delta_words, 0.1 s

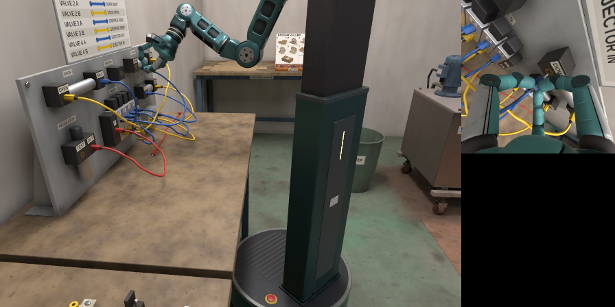R -322 195 1201, -76 64 12, -18 -39 90, 9, tips 0 -15 137, 7 4 133, -14 8 137. Base. Camera 1290, -1 42 91, 100 2 0

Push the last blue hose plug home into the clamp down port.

R left 4 tipaway 0 close 9t500506496i499500500m508493493 B500500500
